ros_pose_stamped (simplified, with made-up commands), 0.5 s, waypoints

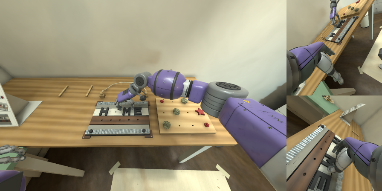R 498 102 37, 0 -1 -100, 0 100 -1, 54, tips 15 13 124, 24 82 125, 6 82 125, -10 40 66. L 191 458 108, 0 0 -100, -86 50 0, 93, tips 15 8 124, 21 -98 127, 4 -102 125, -12 -103 122. Base. Head 0 47. Camera 162 0 500, 68 0 -73, 0 -100 0
right_pose: {position: {x: 0.4985, y: 0.1019, z: 0.0371}, orientation: {x: -0.002, y: 1.000, z: -0.003, w: 0.002}}
right_gripper: {position: 0.0540}
right_thumb: {thumb_x: 0.0149, thumb_y: 0.0128, thumb_z: 0.1244}
right_index: {index_x: 0.0237, index_y: 0.0815, index_z: 0.1254}
right_middle: {middle_x: 0.0064, middle_y: 0.0820, middle_z: 0.1251}
right_ring: {ring_x: -0.0097, ring_y: 0.0404, ring_z: 0.0656}
left_pose: {position: {x: 0.1906, y: 0.4579, z: 0.1083}, orientation: {x: 0.498, y: -0.867, z: 0.000, w: 0.001}}
left_gripper: {position: 0.0934}
left_thumb: {thumb_x: 0.0149, thumb_y: 0.0084, thumb_z: 0.1242}
left_index: {index_x: 0.0208, index_y: -0.0976, index_z: 0.1266}
left_middle: {middle_x: 0.0040, middle_y: -0.1024, middle_z: 0.1253}
left_ring: {ring_x: -0.0124, ring_y: -0.1026, ring_z: 0.1216}
base: {forward: 0.0000, left: 0.0000, turn_left: 0.000}
head: {pan: 0.000, tilt: 0.816}

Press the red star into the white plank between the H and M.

right_pose: {position: {x: 0.4985, y: 0.1019, z: 0.0581}, orientation: {x: -0.002, y: 1.000, z: -0.003, w: 0.001}}
right_gripper: {position: 0.0528}
right_thumb: {thumb_x: 0.0150, thumb_y: 0.0127, thumb_z: 0.1244}
right_index: {index_x: 0.0240, index_y: 0.0813, index_z: 0.1254}
right_middle: {middle_x: 0.0064, middle_y: 0.0804, middle_z: 0.1251}
right_ring: {ring_x: -0.0097, ring_y: 0.0406, ring_z: 0.0659}
left_pose: {position: {x: 0.1905, y: 0.4579, z: 0.1081}, orientation: {x: 0.498, y: -0.867, z: 0.000, w: 0.001}}
left_gripper: {position: 0.0935}
left_thumb: {thumb_x: 0.0147, thumb_y: 0.0088, thumb_z: 0.1240}
left_index: {index_x: 0.0210, index_y: -0.1012, index_z: 0.1255}
left_middle: {middle_x: 0.0040, middle_y: -0.1026, middle_z: 0.1253}
left_ring: {ring_x: -0.0125, ring_y: -0.1029, ring_z: 0.1215}
base: {forward: -0.0001, left: 0.0002, turn_left: 0.000}
head: {pan: 0.000, tilt: 0.817}
